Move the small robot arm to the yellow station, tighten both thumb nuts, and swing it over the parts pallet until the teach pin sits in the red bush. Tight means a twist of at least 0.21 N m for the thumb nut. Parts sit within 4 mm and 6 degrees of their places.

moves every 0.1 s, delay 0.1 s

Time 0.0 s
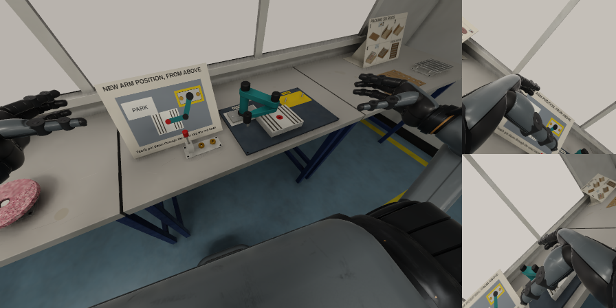C554 R587554343411519541540494591096t517487622i529606624m506607625r482607621e585613252 L413548318561517578579501438096t517513622i529394624m506393625r482393621e390582188 E482553

hold
R500498500 L500498500
R500493500e500493500 L500493500e500493500
R500486500e499485500 L500486500e501485499
R500480500e499480500 L500480500e500480500
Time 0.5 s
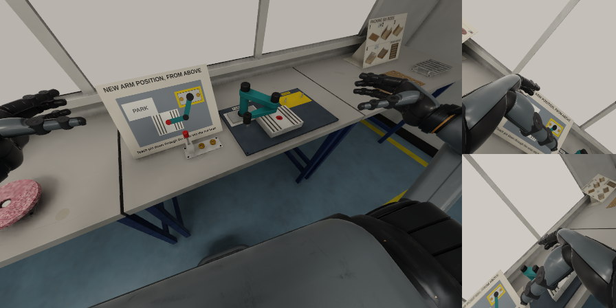C554 R587554343411519541540494591096t517487622i529606624m506607625r482607621e585614253 L413548318561517578579501438096t517513622i529394624m506393625r482393621e389583188 E482553

R500476500e502478501 L500476499e499478501
R500475500e503478501 L500475500e498478502
R500476500e502478501 L500476500e498479502
R500479500e501479500 L500478500e499479501
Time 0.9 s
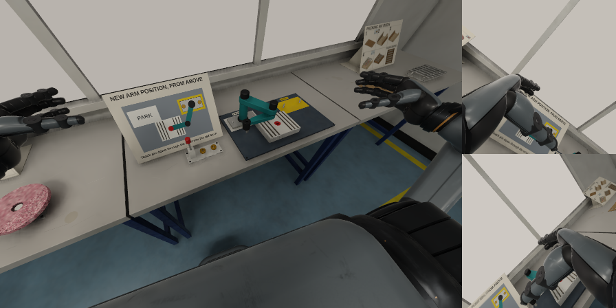C554 R587552343411519541540494591096t517487622i529606624m506607625r482607621e586614253 L413546318561517578579501438096t517513622i529394624m506393625r482393621e389583189 E482553

R500480500e500480499 L500480500e500480500
R500481499e499480500 L500481500e500480500
R500481499e499481500 L500481500e501480499
R500480500e500480500 L500480500e500480500
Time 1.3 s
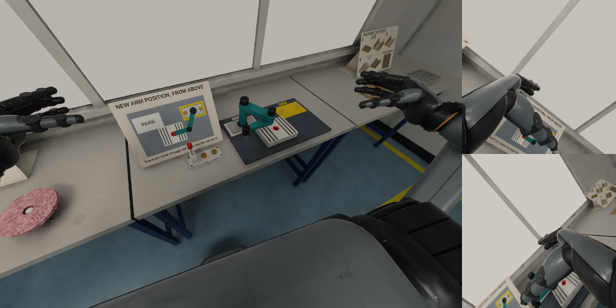C554 R587552343411519541540494591096t517487622i529606624m506607625r482607621e586613253 L413546318561517578579501438096t517513622i529394624m506393625r482393621e389583189 E482553

R500480500e500480500 L500480500e500481500
R500481500e499480500 L500481500e501481500
R500481500e499480499 L500482500e501480499
R500484500e497481498 L500484500e502481497
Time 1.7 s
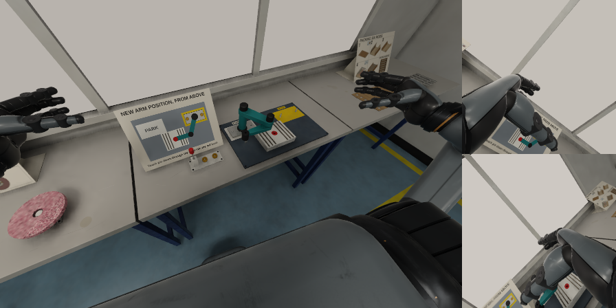C554 R587552343411519541540494591096t517487622i529606624m506607625r482607621e586612253 L413546318561517578579501438096t517513622i529394624m506393625r482393621e389582189 E482553

R500490500e496486498 L500490500e503486497
L500496500
hold
hold
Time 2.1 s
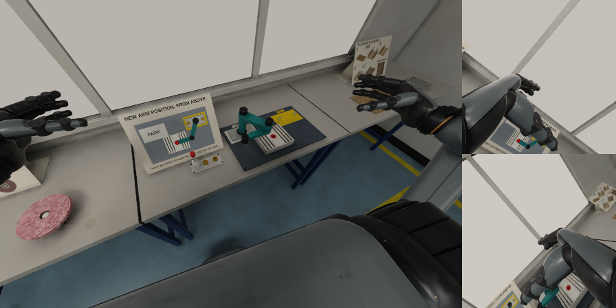C554 R587554343411519541540494591096t517487622i529606624m506607625r482607621e585613252 L413548318561517578579501438096t517513622i529394624m506393625r482393621e390582188 E482553

hold
hold
B499500498
B496500491
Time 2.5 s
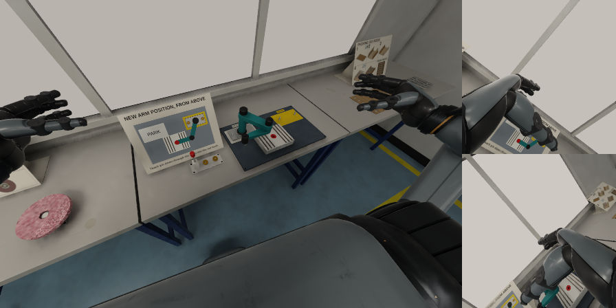C554 R587554343411519541540494591096t517487622i529606624m506607625r482607621e585613252 L413548318561517578579501438096t517513622i529394624m506393625r482393621e390582188 E482553

B491500478
R502500498 B485501463
L503499498 B480501451
R504499496 B476501442
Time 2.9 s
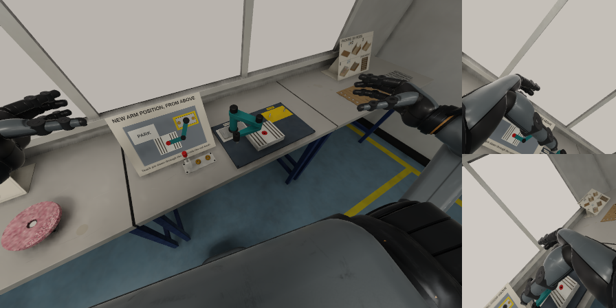C554 R588554343411519541540494591096t517487622i529606624m506607625r482607621e584613254 L413548318561517578579501438096t517513622i529394623m506393625r482393621e390582186 E482553

B473502436
L500499499 B470502429
B469502427
B469502428
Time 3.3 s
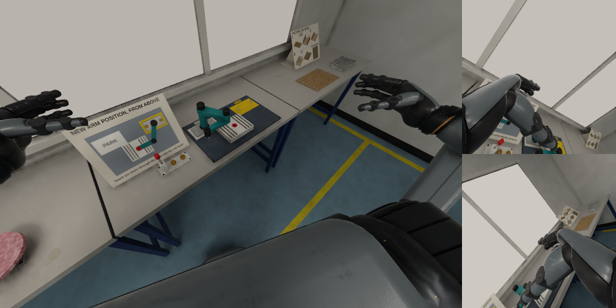C554 R588554343411519541540494591096t517487622i529606624m506607625r482607621e585613252 L413548318561517578579501438096t517513622i529394623m506393625r482393621e389582188 E482553

B470502429
B472502435
B475502442
B479501453
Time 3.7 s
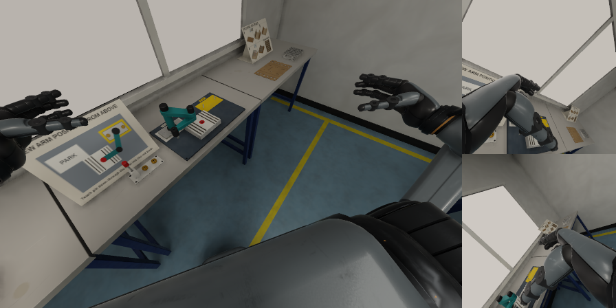C554 R588554343411519541540494591096t517487622i529606623m506607625r482607621e583613256 L413548318561517578579501438096t517513622i529394623m506393625r482393621e389582188 E482553

B484501465
R497500502 L498501501 B490501477
L498501501 B496500489
L497501501 B504500493
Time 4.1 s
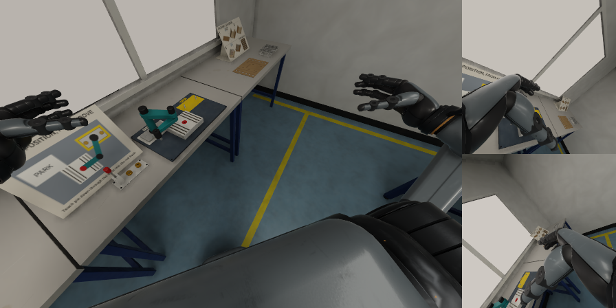C554 R587554343411519541540494591096t517487622i529606624m506607625r482607621e584613254 L413548318561517578579501438096t517513622i529394623m506393625r482393621e389582189 E482553

B514500485
L499501503 B525500470
L500501506 B536499455
R501502505 L501502507 B545498444
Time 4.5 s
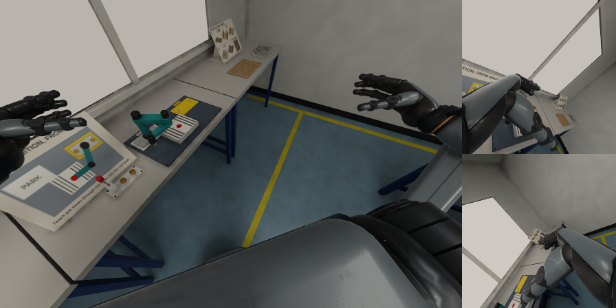C553 R587554343411519541540493591096t517487622i529606624m506607625r482607621e585613253 L413548318561517578579502438096t517513622i529394623m506393625r482393621e391582186 E482553

B553497437
B559496432
B562496427
L501500502 B564495426
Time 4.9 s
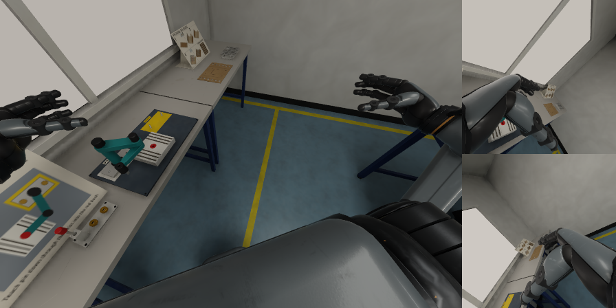C554 R588554343411519541540494591096t517487622i529606624m506607625r482607621e586613252 L413548318561517578579501438096t517513622i529394623m506393625r482393621e392582182 E482553

L502499501 B564495427
R502501500 B561495431
B557496437
L502499497 B551497445
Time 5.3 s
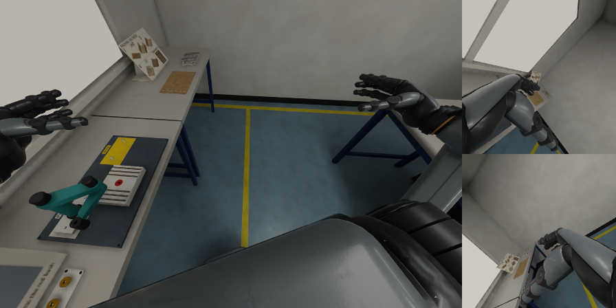C554 R588554343411519541540494591096t517487622i529606623m506607625r482607621e586613250 L413548318561517578579501438096t517513622i529394623m506393625r482393621e392582182 E482553

R501499498 B542498454
B532498465
B522499477
L500498495 B511499490
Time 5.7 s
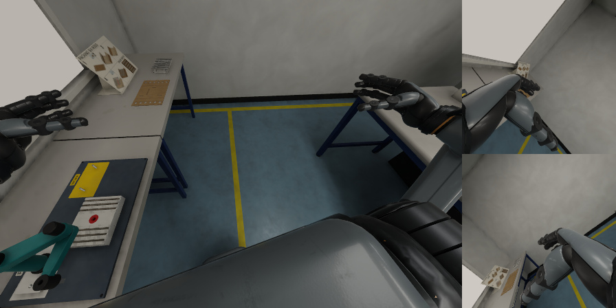C554 R588554343411519541540494591096t517487622i529606623m506607625r482607621e585613251 L413548318561517578579501438096t517513622i529394623m506393625r482393621e390582185 E482553

R499498497 B506499503
B513499515
B525500529
L497503505 B537501543
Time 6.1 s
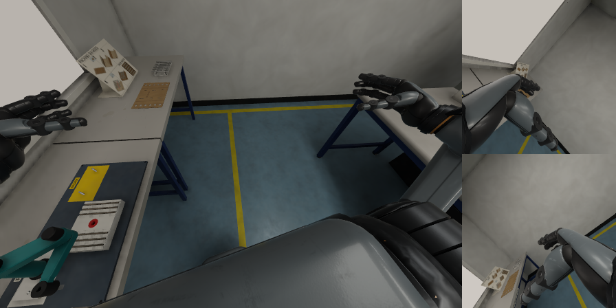C553 R587554343411518541540493591096t517487622i529606623m506607625r482607621e585613253 L413547318561516578579502438096t517513622i529394623m506393625r482393621e389582191 E482553

B548502554
R496502507 B556503562
R496500503 L497501502 B560503567
B562504570
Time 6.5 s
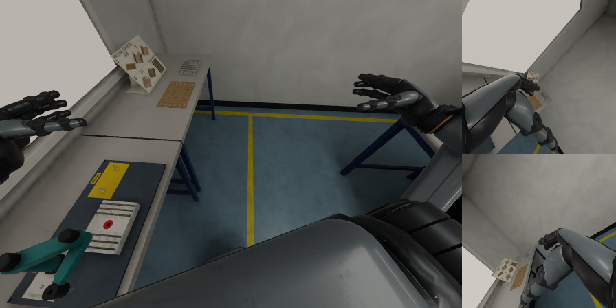C554 R587554343411519541540494591096t517487622i529606623m506607625r482607621e586613246 L413548318561517578579501438096t517513622i529394623m506393625r482393621e390582187 E482553

B562504569
B559504566
L499500500 B554503558
B546503549
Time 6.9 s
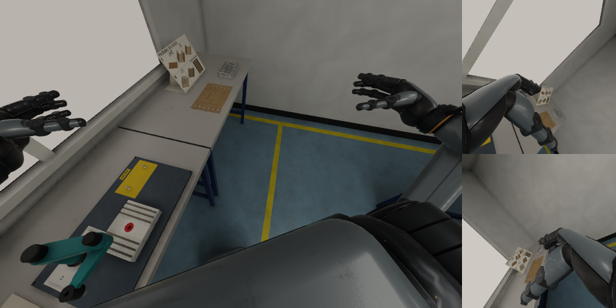C554 R587554343411519541540494591096t517487622i529606623m506607625r482607621e587613247 L413548318561517578579501438096t517513622i529394623m506393625r482393621e390582187 E482553

R501499496 B536502538
B524502525
L502498495 B511501510
R504499494 L504498496 B502501504
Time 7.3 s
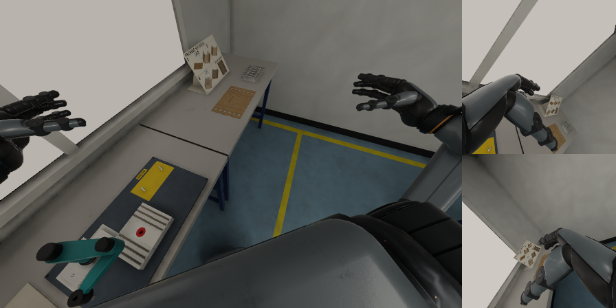C554 R587554343411519541540494591096t517487622i529606623m506607625r482607621e586613250 L413548318561517578579501438096t517513622i529394623m506393625r482393621e391582187 E482553

B500501508
B500501521
R498500502 L498500501 B500501534
B500501544
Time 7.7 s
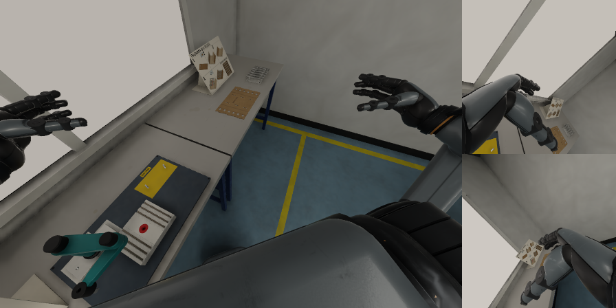C554 R587554343411519541540494591096t517487622i529606623m506607625r482607621e585613252 L413548318561517578579502438096t517513622i529394623m506393625r482393621e388582190 E482553

R497499501 L497501500 B500501552
R499499499 B499501558
B499501564
B500501570
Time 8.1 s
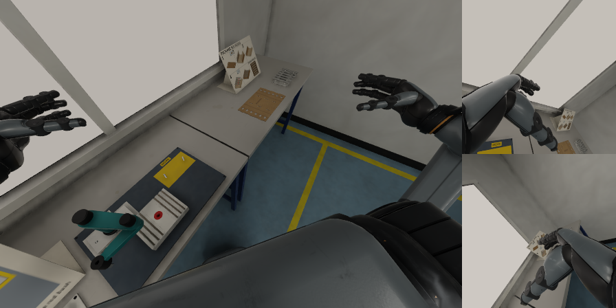C554 R587554343411519541540494591096t517487622i529606623m506607625r482607621e585613252 L413548318561517578579501438096t517513622i529394623m506393625r482393621e390582188 E482553

R499500501 L500500500 B500501575
L498501501 B500501577
B500501579
R500500499 B499501579
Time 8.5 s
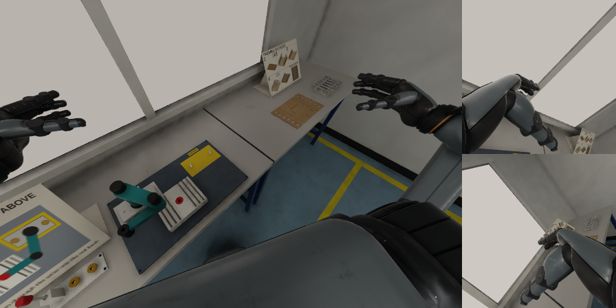C554 R587554343411519541540494591096t517487622i529606623m506607625r482607621e585613252 L413548318561517578579501438096t517513622i529394623m506393625r482393621e390582188 E482553

B499501578
B499501576
B499501572
B500501566
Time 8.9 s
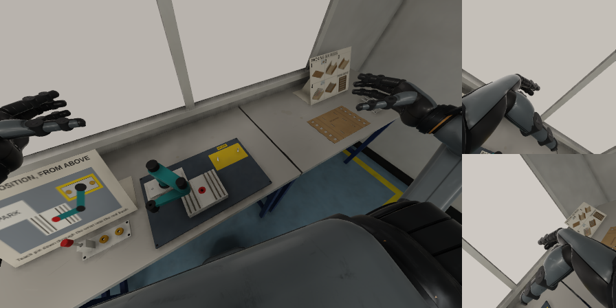C554 R587554343411519541540494591096t517487622i529606623m506607625r482607621e586613250 L412548318561517578579501438096t517513622i529394623m506393625r482393621e389582191 E482553

B500501559
B499501551
R501500499 L501500500 B499501543
B499501534
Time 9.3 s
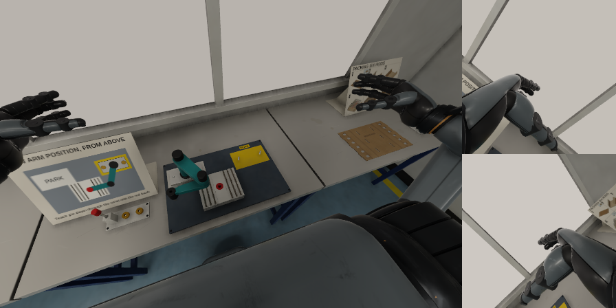C554 R587554343411519541540494591096t517487622i529606623m506607625r482607621e586613251 L412548318561517578579501438096t517513622i529394623m506393625r482393621e390582189 E482553

L502499500 B499501524
R501500500 B500501514
R502500500 L501500502
hold
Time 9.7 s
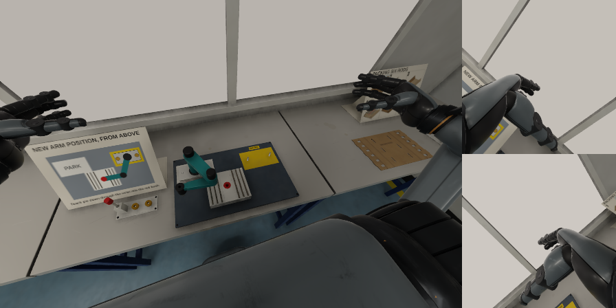C554 R587554343411519541540494591096t517487622i529606623m506607625r482607621e585613252 L413548318561517578579501438096t517513622i529394623m506393625r482393621e390582188 E482553

hold
hold
hold
hold
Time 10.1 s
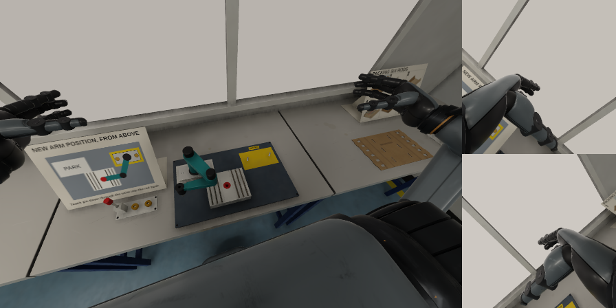C554 R587554343411519541540494591096t517487622i529606623m506607625r482607621e585613252 L413548318561517578579501438096t517513622i529394623m506393625r482393621e389582188 E482553

L500500500
hold
hold
B500500500
E511496
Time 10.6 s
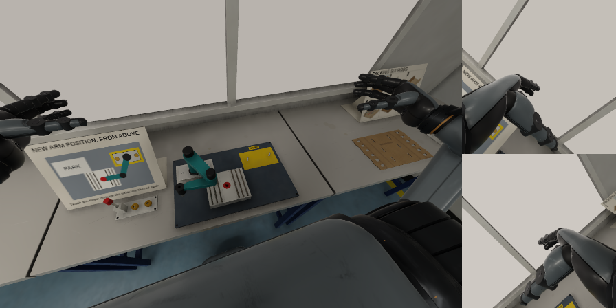C554 R587554343411519541540494591096t517487622i529606623m506607625r482607621e585613252 L413548318561517578579501438096t517513622i529394623m506393625r482393621e390582188 E482553

E533489
E552483
E555482
E538488
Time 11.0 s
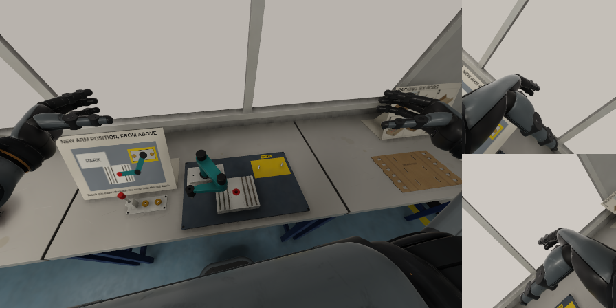C551 R602555329417519553553494585096t517487622i529606623m506607625r482607621e587614239 L426549329571517568569501428096t517513622i529394623m506393625r482393621e384583204 E491551

hold
hold
hold
hold
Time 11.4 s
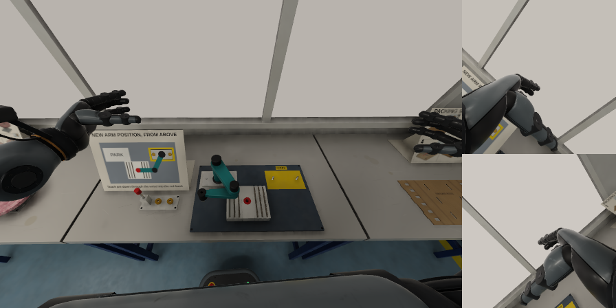C549 R611556318423519561561494579096t517487622i529606623m506607625r482607621e587614230 L436549335578517561561501421096t517513622i529394623m506393625r482393621e382584215 E496549

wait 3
Lm500508500r500502501
Lm500530495r502525501
Lm500553475r505555485
Li500501500m500553454r505560459
Lm500533457r503541446
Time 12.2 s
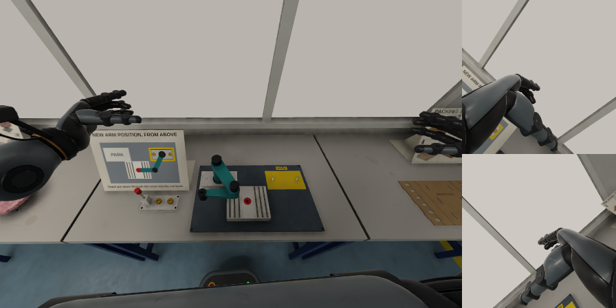C549 R611556318423519561561494579096t517487622i529606623m506607625r482607621e587614230 L436549335578517561561501421082t517513622i529394623m506435612r486433616e382584215 E496549

hold
Lm500502491
Lr500500495
hold
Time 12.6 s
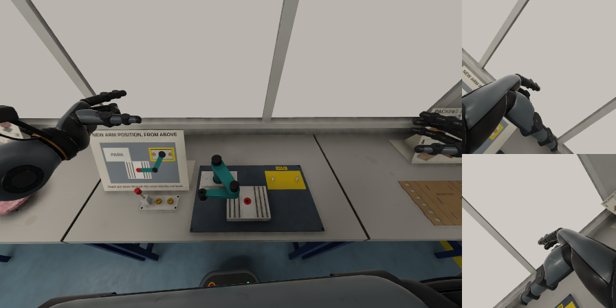C549 R611556318423519561561494579096t517487622i529606623m506607625r482607621e587614230 L436549335578517561561501421071t517513622i529395624m506456576r487460568e382584215 E496549

R499499500500500501500
R497498501501499504500
R495496503502498507500e498501501
R493493505502498510500e498501500
R492491506502498514500e497502501
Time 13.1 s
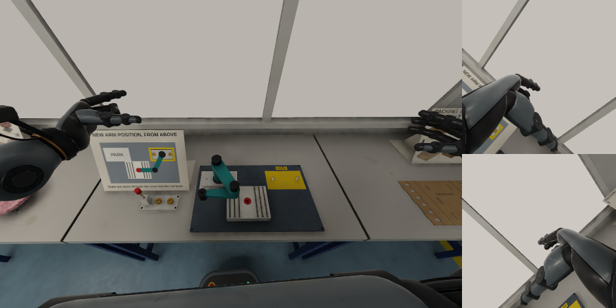C549 R610554318421514560560496580096t517487622i529606623m506607625r482607621e587615230 L436549335578517561561501421071t517513622i529395624m506456575r487460567e382584215 E496549

R489489506503496518500e495503502
R488487507503495521500e494503502
R488485508503493525500e493503503
R488484507503492529500e492504503
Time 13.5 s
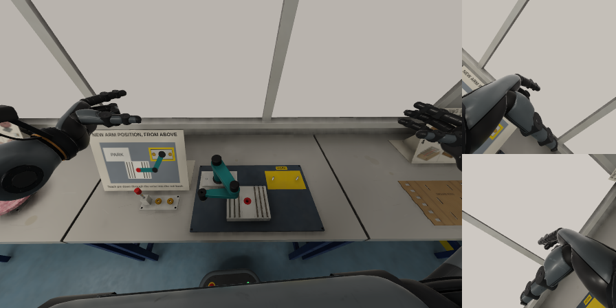C549 R605549321418490556555509583096t517487622i529606623m506607625r482607621e585616231 L436549335578517561561501421071t517513622i529395624m506456575r487460567e382584215 E496549

R489484507502491533500e490505503
R490483508501488537500e490504503
R492483508501486540500e489504504
R495485509500484543500e487505504
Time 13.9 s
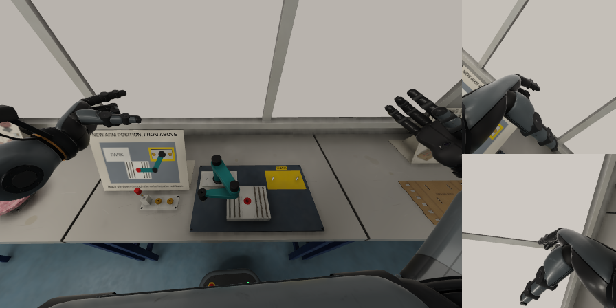C549 R601540324426448543532529590096t517487622i529606623m506607625r482607621e581617232 L436549335578517561561501421071t517513622i529395624m506456575r487460567e382584215 E496549

R497487510498481546500e487505505
R500491512496478549500e486505505
R501496515495475552500e485504504
R501502518494472554500e484504504
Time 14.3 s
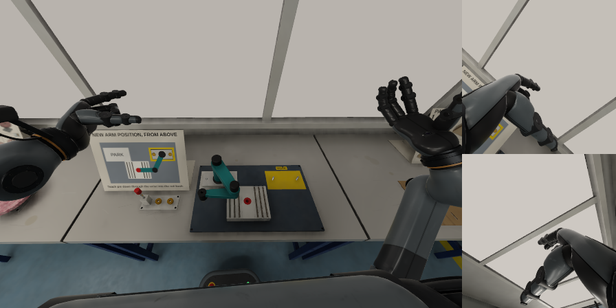C549 R601534327461413530489537592096t517487622i529606623m506607625r482607621e576619235 L436549335578517561561501421071t517513622i529395624m506456575r487460567e382584215 E496549

R500509522493469555500e484504504
R496516527492466557500e483504504
R490522531491464558500e482503504
R482527534490461559500
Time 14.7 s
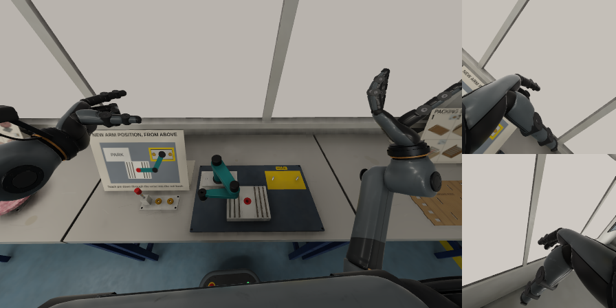C549 R604537339533415540424501564096t517487622i529606623m506607625r482607621e568621237 L436549335578517561562501421071t517513622i529395624m506456575r487460567e382584215 E496549

R472531536490459561500
R460534537489458561500
R446541538485458558500
R430549541478461550500
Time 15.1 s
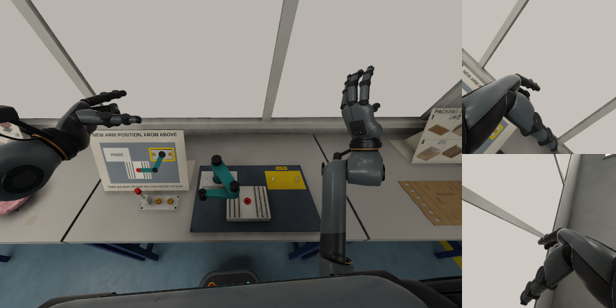C549 R592553356552470580430431520096t517487622i529606623m506607625r482607621e560622239 L436549335578517561562501421071t517513622i529395624m506456575r487460567e382584215 E496549

R419544541473466542500
R413531537472471537500e504499524
R411521528472475535500e507498530
R413518518471479532500e507497531
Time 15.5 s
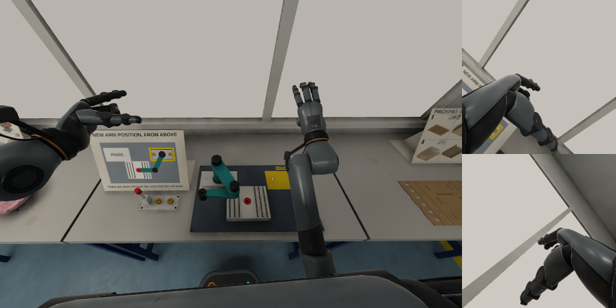C549 R561573373511522597475406524096t517487622i529606623m506607625r482607621e557622244 L436549335578517561562501421071t517513622i529395624m506456575r487460567e382584215 E496549

R417518507470483528500e507495531
R423519498470488525500e507494530
R431520492470493521500e506493529
R440522487471498518500e505492528
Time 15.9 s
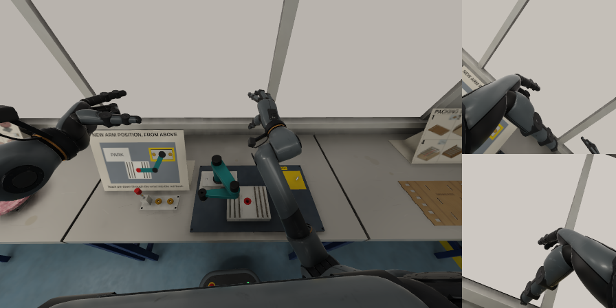C549 R517584378462559571510426566096t517487622i529606623m506607625r482607621e559620257 L436549335578517561562501421071t517513622i529395624m506456575r487460567e382584215 E496549

R448523483473502514500e504491526
R457523481474506511500e503491526
R466522480477509509500e502490525
R475522480480511506500e502490522
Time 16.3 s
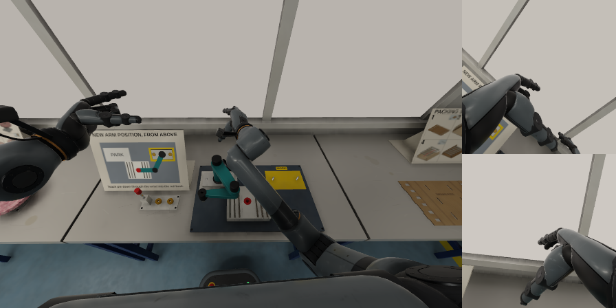C549 R493595370448573545526464589096t517487622i529606623m506607625r482607621e560617269 L436549335578517561562501421071t517513622i529395624m506456575r487460567e382584215 E496549

R483521481483513504500e501490520
R489519482486515502500e501490519
R495517483489515501500e501490518
R499514485492515500500e500490516
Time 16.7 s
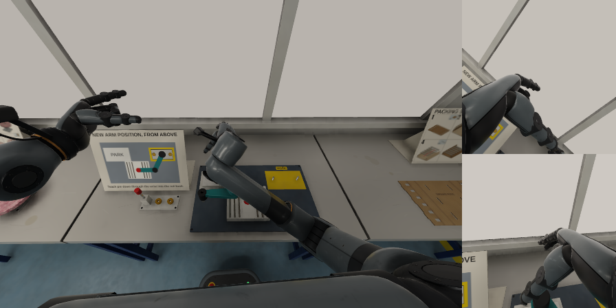C549 R485605361451580535547490588096t517487622i529606623m506607625r482607621e561613277 L436549335578517561561501421071t517513622i529395624m506456575r487460567e382584215 E496549

R502512487494515499500e499491515
R504510489496514498500e499491513
R506508491497513498500e499492511
R506505492499511499500e500493509
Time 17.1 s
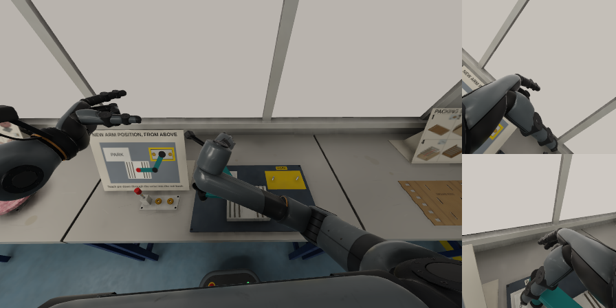C549 R486611355461584538566496575096t517487622i529606623m506607625r482607621e561609284 L436549335578517561561501421071t517513622i529395624m506456575r487460567e382584215 E496549

R506504494500509499500e500495507
R505503495500508499500e499496506
R504502496500506499500e499497505
R502501498500503499500e500498503
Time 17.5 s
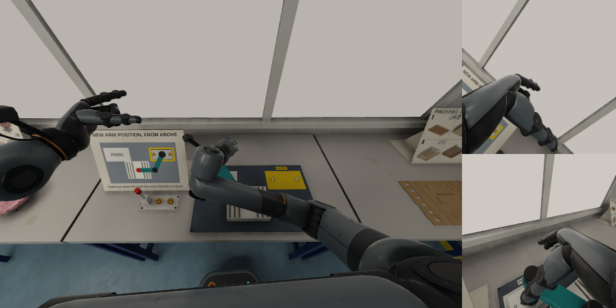C549 R489613353469584544577496564096t517487622i529606623m506607625r482607621e561607287 L436549335578517561561501421071t517513622i529395624m506456575r487460567e382584215 E496549

hold
hold
R501501500 L499498499500500498500i500501501
R501510499498503499500t500506502i499494501m500494500r501494500 L493490497499499489500t500494502i499511502
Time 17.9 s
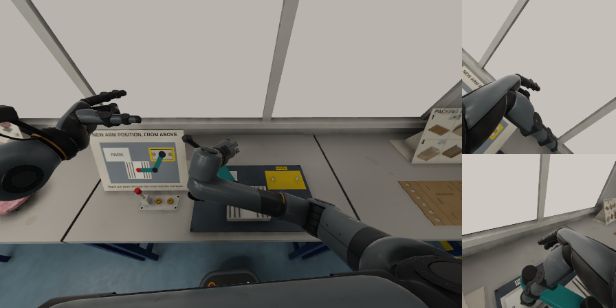C549 R489613352471585544579495562096t517487622i529606623m506607625r482607621e561606287 L436549335578517561561501421071t517513622i529395624m506456575r487460567e382584215 E496549

R501520498497505498500t500511502i499489501m500488500r501488500 L487483495496499477500t500489502i498517502
R500529498496507497500t500511501i499489501m500488500r501488500 L482481491492500463500t500488502i499514501
R500534498495508496500t500506500i500495500m500490500r501490500 L481483488489502453500t500489500i499510499
R500533498495507496500t500503500i500495500m500495500r500495500e491503496 L485492488485503449500t500490499i499507499
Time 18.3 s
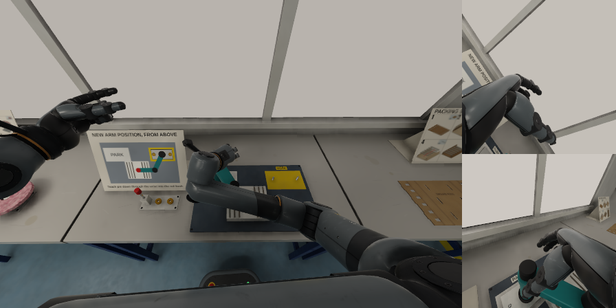C549 R490621352476587543583495556083t517497624i528596625m506597625r483597621e558608285 L431543333579494561558475422054t517503624i527410626m506456575r487460567e386589214 E496549

R500529498496506497500t500501500i500499500m500499500e492502497 L490502489482505449500t500491500i500503500
R501521499497505498500t500508501i500495501m500499500e493502497 L494509490481505450500t500497500i500504500
R500513498497503499500t500501500i500499500 L497515491480506451500t500488500i499514499m500500497r500500498
R500506499t500503500i500498500m500498500 L498518491479506451500t500497500i500502500m500500499r500500499
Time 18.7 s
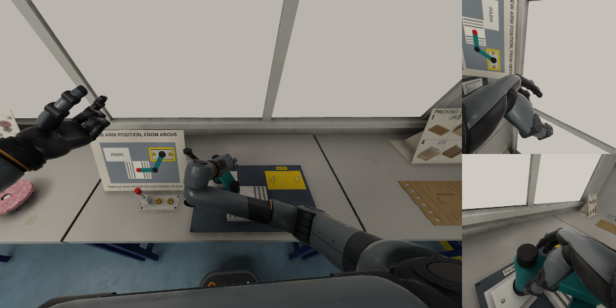C549 R490633351484591539587494549077t517499624i528593625m506593625r483592621e555609284 L425540328564457563520430432041t517494624i527416625m506456575r487460567e394597209 E496549

Rt500509500i500494500m500496500 L498519493480506455500t500490499i499508499m500500499r500500499
Rt500501500i500500499m500499500 L500512496487504473500t500502500i501493501m500500501r500500501
Rt500498500i500501500m500501500 L500504499495501491500m500500501
hold
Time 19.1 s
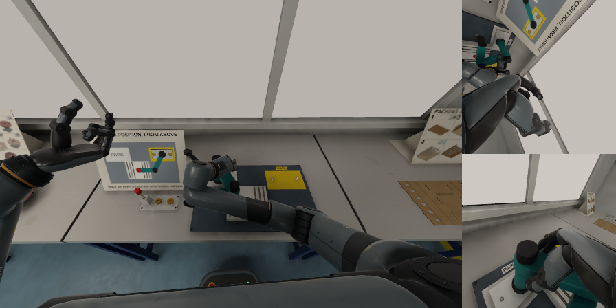C549 R490636350485591538588495547065t517507624i527587625m506590625r483592621e554609284 L423548325532443576458420457029t517485623i526424625m506456574r487460566e400600204 E496549

R500500500i500502500 Li500498500
Rt500501500i500497500m500497500r500497500 Lt500501500
Rt500507500i499491500m500491500r501492500
Rt500510500i499488500m500488500r501488500
